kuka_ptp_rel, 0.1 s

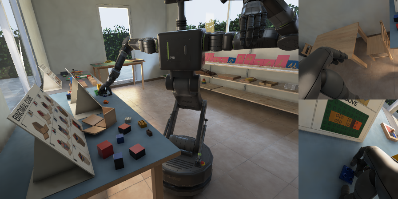R joints 82 121 -127 114 18 -40 105, 143 -628 736, 0 0 -100, 44 -90 0, 29, tips 15 17 107, 16 78 107, 6 44 74, -10 40 66, -21 39 59. L joints 87 77 -38 123 86 -102 42, 375 341 1128, 0 0 -100, -100 0 0, 96, tips 15 12 123, 21 -106 124, 4 -106 125, -13 -107 122, -28 -104 102. Torso joints 253. Base. Camera 1079 310 1146, -82 -45 -34, -46 89 -6

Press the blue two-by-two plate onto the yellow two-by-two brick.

R: GRIP(29.1)
